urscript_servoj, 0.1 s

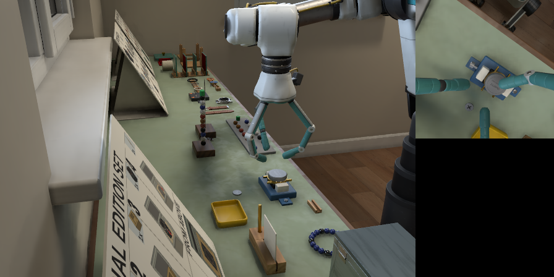R joints 84 7 -79 91 -103 99 160, 451 135 815, 0 0 -100, -20 98 0, 45, tips 0 -30 175, 25 14 178, -25 14 178. Torso joints 255. Camera 637 915 1213, -5 -92 -40, -100 7 -2
servoj([1.4613, 0.1212, -1.3855, 1.5916, -1.8022, 1.7302, 2.7986])
rq_move(189)
set_thumb([0.000, -0.030, 0.175])
set_index([0.025, 0.014, 0.178])
set_middle([-0.025, 0.014, 0.178])
set_torso([0.255])

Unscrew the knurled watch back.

servoj([1.4376, 0.0906, -1.4097, 1.5791, -1.8278, 1.7063, 2.7938])
rq_move(198)
set_thumb([0.000, -0.023, 0.167])
set_index([0.018, 0.010, 0.169])
set_middle([-0.018, 0.010, 0.169])
